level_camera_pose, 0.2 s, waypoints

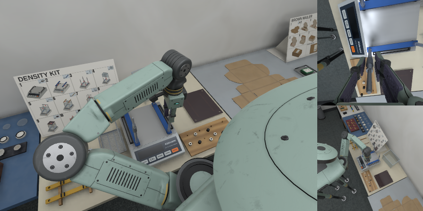R 55 531 401, 0 100 0, -25 0 97, 22. Base. Camera 1542, 1 76 65, 100 -1 0
R514633350500600500475500597022 B500500500

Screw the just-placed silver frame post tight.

R514633350500600500475500597008
